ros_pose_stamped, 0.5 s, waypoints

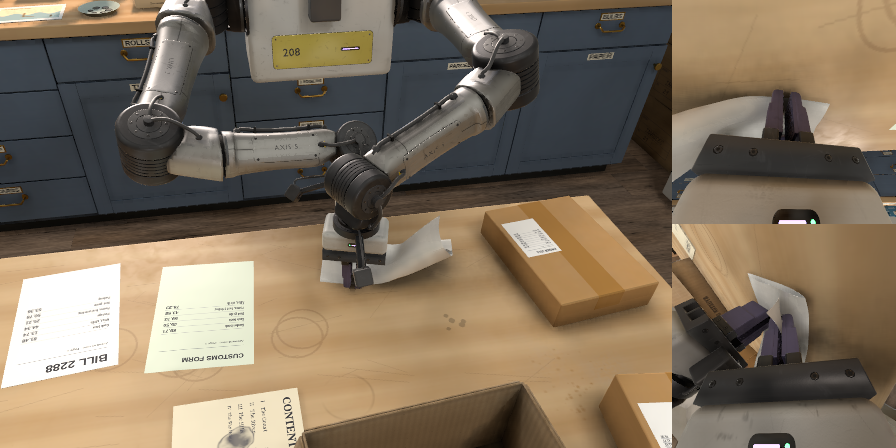R 511 -26 878, 71 -13 -69, -68 13 -72, 2. L 575 -35 874, -1 0 -100, -30 -95 0, 7. Base. Camera 1201 -194 1503, -76 16 -63, 19 98 1
right_pose: {position: {x: 0.5109, y: -0.0265, z: 0.8776}, orientation: {x: -0.585, y: 0.708, z: -0.303, w: 0.252}}
right_gripper: {position: 0.0019}
left_pose: {position: {x: 0.5745, y: -0.0351, z: 0.8741}, orientation: {x: 0.988, y: -0.153, z: -0.003, w: 0.000}}
left_gripper: {position: 0.0073}
base: {forward: 0.0000, left: 0.0000, turn_left: 0.000}

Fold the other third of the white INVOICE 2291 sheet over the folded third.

right_pose: {position: {x: 0.5089, y: -0.0265, z: 0.8716}, orientation: {x: -0.588, y: 0.709, z: -0.299, w: 0.249}}
right_gripper: {position: 0.0000}
left_pose: {position: {x: 0.5810, y: -0.0073, z: 0.9046}, orientation: {x: 0.988, y: -0.151, z: -0.001, w: 0.002}}
left_gripper: {position: 0.0085}
base: {forward: 0.0000, left: -0.0001, turn_left: 0.000}
